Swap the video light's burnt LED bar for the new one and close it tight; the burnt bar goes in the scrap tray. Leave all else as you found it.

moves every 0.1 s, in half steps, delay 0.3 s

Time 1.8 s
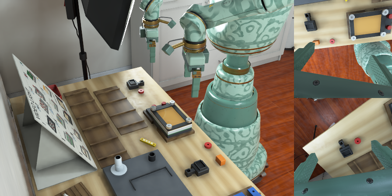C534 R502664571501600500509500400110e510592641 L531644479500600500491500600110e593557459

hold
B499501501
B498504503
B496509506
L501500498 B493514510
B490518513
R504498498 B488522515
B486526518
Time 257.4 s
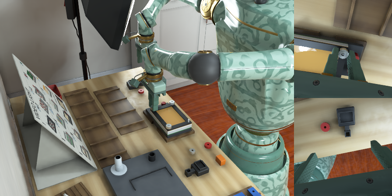C534 R496680572500600500456500590108e525613637 L502689511500600500458500591019e536611451

L500498500500598500500
L500498500500618498500
L500498500500620498500
L500498500500620500500
L500498502500620500500
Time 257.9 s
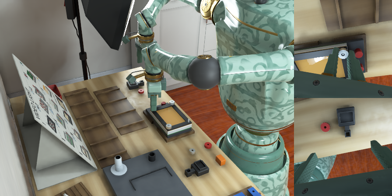C534 R496680572500600500456500590108e525613637 L502689511500600500505500600019e536614450

L500496502500620500500
L500496502500620500500
L501496502502620500500
L501496502502620500500
L501496502500622498500
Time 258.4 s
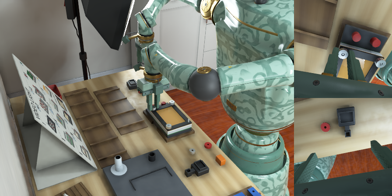C534 R496680571500600500456500590108e525613637 L502689510500600500587500550018e537623449

L500496502500622500500
L500496502500620500500
L500496502500620500500
L500496502500620500500
L500496502500620500500
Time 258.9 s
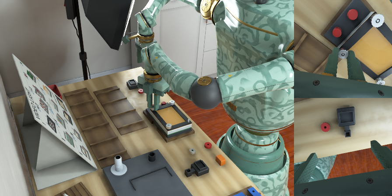C534 R496680571500600500456500590108e525613637 L502689510500600500582500443018e539630449

L500496502500620500500
L500496502500622500500
L500496502500622500500
L500496502500620500500
L500496500500620500500
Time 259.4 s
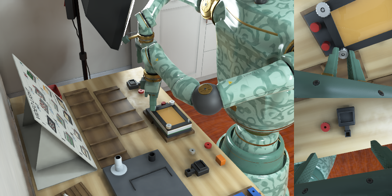C534 R496680572500600500456500590108e525613637 L502689510500600499485499401018e540636450

L500494500500610500500
L500494500500566500500e505516505
L500496502500522500500
L500496502
hold
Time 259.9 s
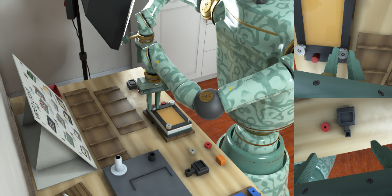C534 R496680572500600500456500590108e525613637 L502689510500600500405500468018e542641451

hold
hold
L500500500500500500500
hold
hold
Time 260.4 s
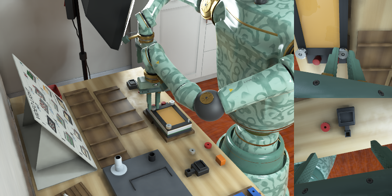C534 R496680572500600500456500590108e525613637 L502689510500600500403500478018e543643452

hold
L500500500500500500500
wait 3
L500500500500500500515
L500500500500500500510
hold
hold
L502498500500498500500
L502496500500464500500
